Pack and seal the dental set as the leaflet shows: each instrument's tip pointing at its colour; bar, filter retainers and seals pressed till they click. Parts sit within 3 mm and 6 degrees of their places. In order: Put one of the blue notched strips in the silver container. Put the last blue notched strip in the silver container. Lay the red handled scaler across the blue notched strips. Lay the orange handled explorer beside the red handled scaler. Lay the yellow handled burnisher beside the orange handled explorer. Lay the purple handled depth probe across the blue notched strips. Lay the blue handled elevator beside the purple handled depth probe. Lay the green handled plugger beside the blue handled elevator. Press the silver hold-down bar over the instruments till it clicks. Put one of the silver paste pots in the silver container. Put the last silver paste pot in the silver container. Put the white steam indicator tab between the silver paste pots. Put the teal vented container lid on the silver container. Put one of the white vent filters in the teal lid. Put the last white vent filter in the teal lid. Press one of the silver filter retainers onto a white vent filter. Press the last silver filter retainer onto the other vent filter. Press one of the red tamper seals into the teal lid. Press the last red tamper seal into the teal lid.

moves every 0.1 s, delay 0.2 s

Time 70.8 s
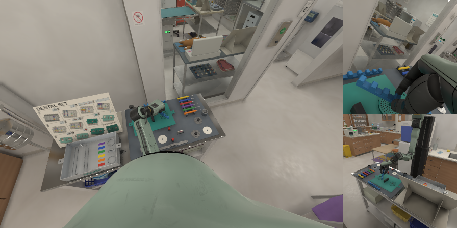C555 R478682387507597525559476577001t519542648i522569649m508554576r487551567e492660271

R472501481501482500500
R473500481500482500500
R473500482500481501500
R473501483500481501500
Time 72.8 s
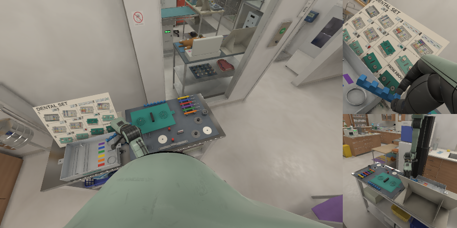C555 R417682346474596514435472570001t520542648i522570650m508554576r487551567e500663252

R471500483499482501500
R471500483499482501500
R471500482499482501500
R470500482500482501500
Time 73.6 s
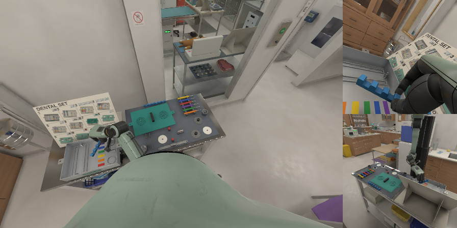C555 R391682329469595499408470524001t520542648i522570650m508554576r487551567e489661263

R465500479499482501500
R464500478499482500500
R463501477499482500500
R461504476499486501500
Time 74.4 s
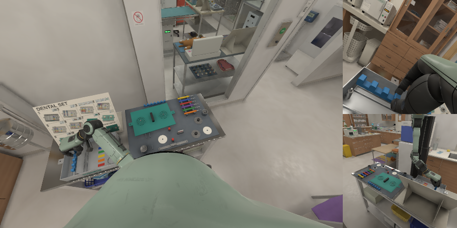C555 R359685308473595483408469477001t520542648i522570650m508554576r487551567e467652276

R491522498
R497513499
R500504500
hold
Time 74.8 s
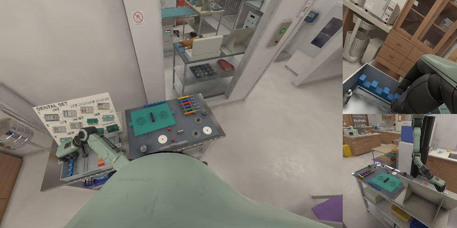C555 R351696305473595482408470476001t520542648i522570650m508554576r487551567e463650276

hold
R501501504499501500500
R501502506498501500500
R501501505
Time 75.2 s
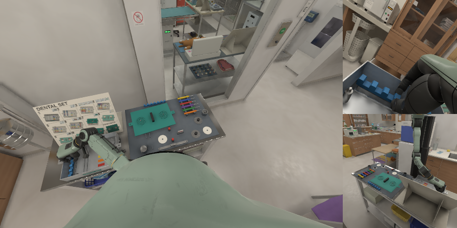C555 R351697305473595483408469476001t520542648i522570650m508554576r487551567e463651276

R500501502
R500502500
R500503499
R501503501
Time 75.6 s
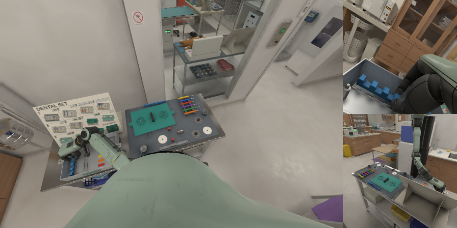C555 R351698306473594481408469478001t520542648i522570650m508554576r487551567e462650277

R502502502
R502502502
R501502500501500500500
R500502499
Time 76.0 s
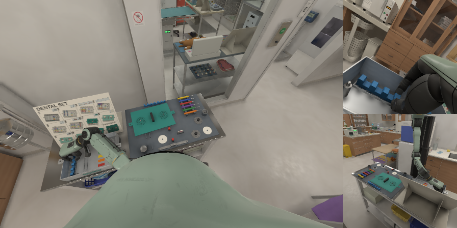C555 R352699307473594481408469478001t520542648i522570650m508554576r487551567e462650277

R500503499501500500500
hold
hold
hold
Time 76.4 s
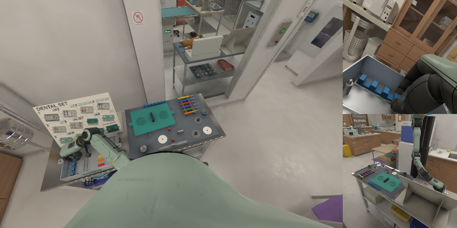C555 R352700307473595482408469477001t520542648i522570650m508554576r487551567e463650277

Rt501507498i501494498
R501499500t500499500i500499500
R501498500i500501500
R502496501t500499500
R504488501t500499500i500501500
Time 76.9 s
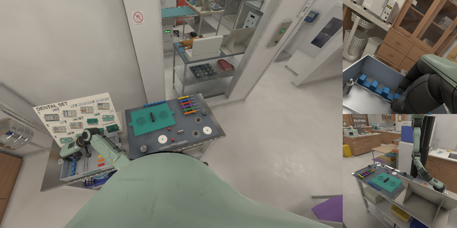C555 R352700306473595482408469477001t520542648i522571650m508554576r487551567e463650277

R508479503
R517472507500502500500t500495500i499505500m500500501r500500501
R527471511501504499500t500493500i499508500m500501504r500498506
R537479516501507498500m500498508
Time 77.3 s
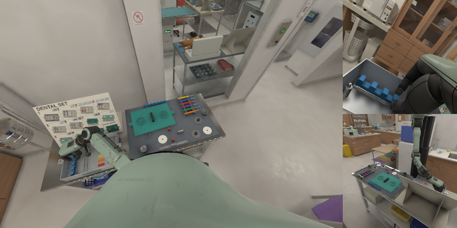C555 R354695307473595483408469477004t520540648i522572650m508554576r487551567e464651276

R544489520500511497500i499504500m500499505r500499506
R547496522500512497500m500499508r500499506
R547499523501513497500m500500506r500499506
R547500523501514496500m499500506
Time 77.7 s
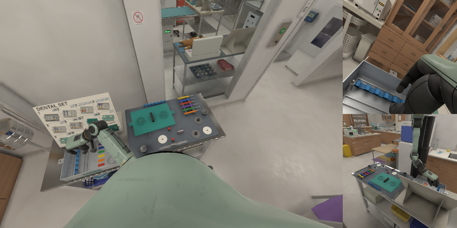C555 R369685314473595487405471488014t520533648i521580650m508553582r487549573e475656273

R547500523501514496500
R547500523501514496500r500500501
R547501523500515495500m500500501
R547501523500515495500
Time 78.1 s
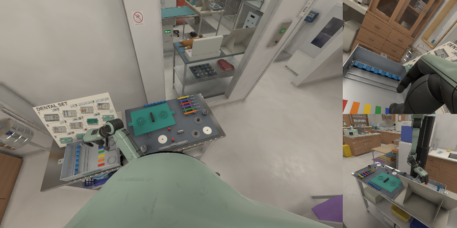C555 R390685325475597494403475508014t520533648i520580650m508553589r487548579e486660267

R547501523500515495500
R547501524500516495500
R546500525500517495500
R544501528500516495500
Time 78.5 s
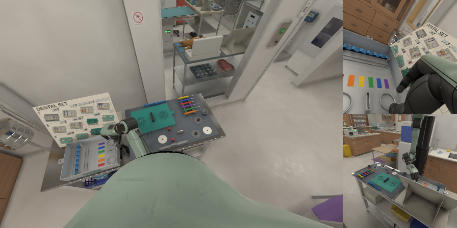C555 R411685335480598499406481530014t520533648i520580650m508552589r487548580e494662261

R541501533499516495500
R536501538499516495500
R531500543499516496500
R527500546499516496500
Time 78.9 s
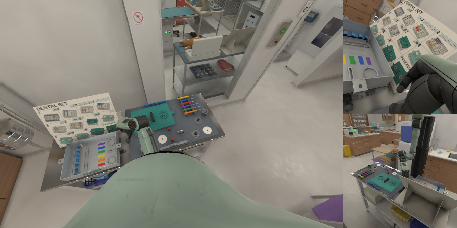C555 R431685348486599502416487552014t520533648i520580650m508552590r487548580e497662260

R523500548499516495500
R522500549499516496500
R521500550499516496500
R521500550498516496500
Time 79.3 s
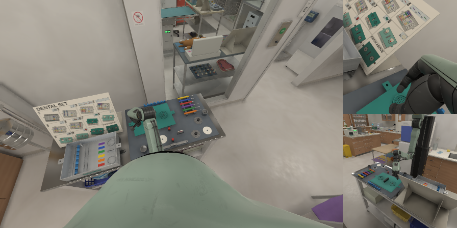C555 R442685364491600502428492569014t520533648i520580650m508552590r487548580e496660271

R521499550498515497500
R522499550499515497500
R522500550499514497500
R522501549499513497500
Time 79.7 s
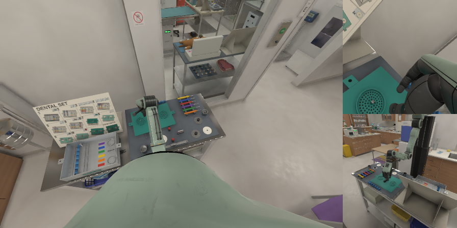C555 R453685389497600499449499586014t520533648i520580650m508552590r487548580e493655286

R521501549499513497500
R520505546499512498500
R518511541499510499500
R512517527500506499500
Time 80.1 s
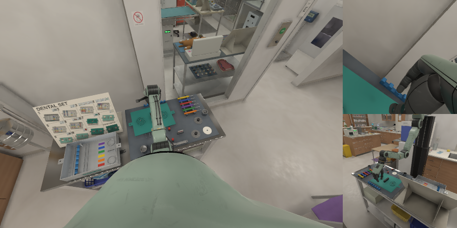C555 R463685410500600496468504595014t520533648i520580650m508552590r487548580e492646303

R506520514
R502514505
hold
hold
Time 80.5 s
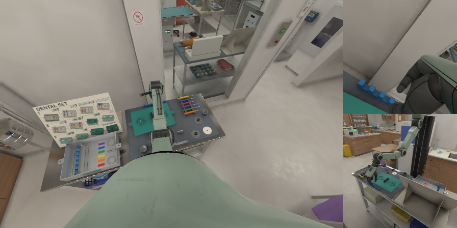C555 R468692422501600494477506597014t520533648i520580650m508552590r487548580e492638313

R499490498t499501500i500497499
R497480494501499500500i500498499
R491480480502496500500t500504500i501495499m500500499r500500499
R485485466503493501500t500501500i500500501m500500501r500500501
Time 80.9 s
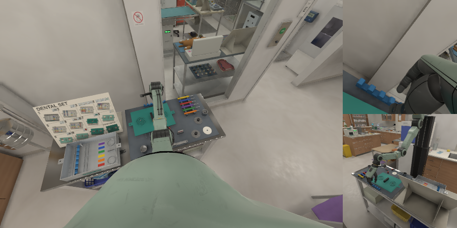C555 R468692423501600495477505597014t520533648i520580650m508552590r487548580e493639312

R481491456504490501500t500499500m500500501r500500501
R479496452504487502500t500505499i500496499m500500499r500500499
R478500450504485503500t500500501i500498499m500500499r500500499
R478501450504485503500t500501500i500497499
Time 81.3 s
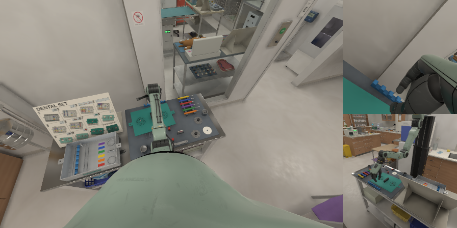C555 R463684410500600501467499595011t519535648i521578651m508552590r487548580e492648300

R479501450504484503500t501504499i501494499m500500499r500500499
R479501450505483504500t500501500i499502501m500500501r500500501
R478502450504483505500t500502500i500501500
R478502450504483506500t499498501i499504501
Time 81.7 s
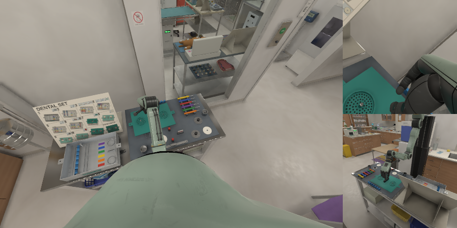C555 R454684391496600508450492586008t519536649i521575649m508552589r487548579e494657281

R479501452504483506500t500498500
R479501453504483506500
R476502455503483506500t500499500
R473502457503482507500
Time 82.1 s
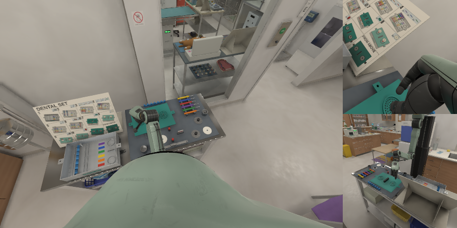C555 R443684366485598514429480567007t519537649i521575650m508552590r487548580e498662263

R469501461502482507500
R464501465502483507500
R460502470502483508500
R457501473501482508500
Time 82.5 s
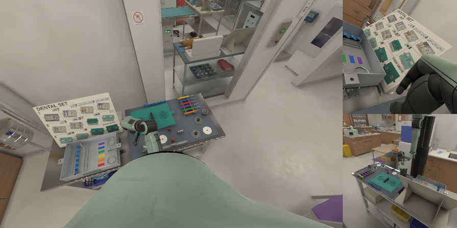C555 R431684347473595514416469545009t519536649i521576650m508552590r487548580e501663252

R455501475501482508500
R455501477501483508500
R454501477500483508500
R453501476500484508500
